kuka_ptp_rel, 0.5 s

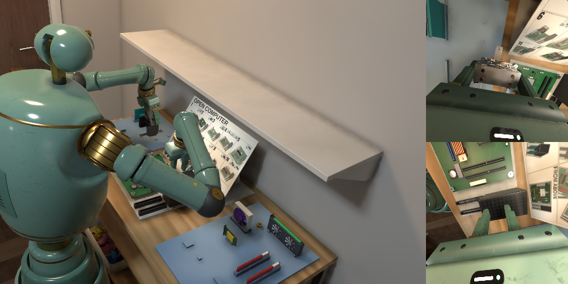R joints 55 47 -46 129 123 -134 42, 392 -195 155, 3 13 -99, 96 -27 -1, 33. L joints 75 28 -61 97 104 -124 87, 549 128 174, 21 -5 -98, -25 -97 -1, 80. Torso joints 300. Base. Camera -404 -942 964, 68 51 -53, 66 -75 11

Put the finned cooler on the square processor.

R: PTP_REL {A1 0.26, A2 0.07, A3 -0.07, A4 0.11, A5 0.24, A6 -0.04, A7 0.19}
L: PTP_REL {A1 2.15, A2 -5.22, A3 -6.13, A4 7.72, A5 2.92, A6 -2.60, A7 14.56}
L: GRIP(69.4)
SET_torso({t1 -1.0})
